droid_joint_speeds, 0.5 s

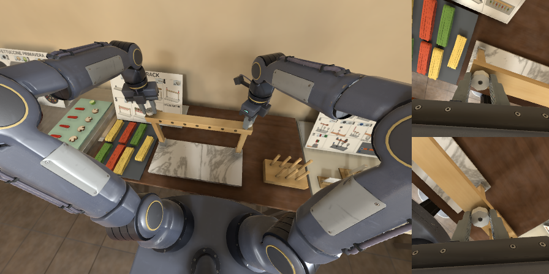R joints -39 24 -17 94 -12 72 152, 430 -94 281, -1 0 -100, 82 -57 0, 31. L joints 8 12 7 94 -23 75 -161, 432 305 283, 0 1 -100, 25 -97 -1, 30. Torso joints 530. Base. Camera 42 12 731, 55 9 -83, 16 -99 0

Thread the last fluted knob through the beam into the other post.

[0.00, -0.01, 0.00, 0.01, 0.00, -0.01, 0.00, 0.58, 0.00, 0.00, 0.00, 0.00, -0.01, 0.00, 0.01, 0.57, 0.000, 0.000, 0.000, 0.000]
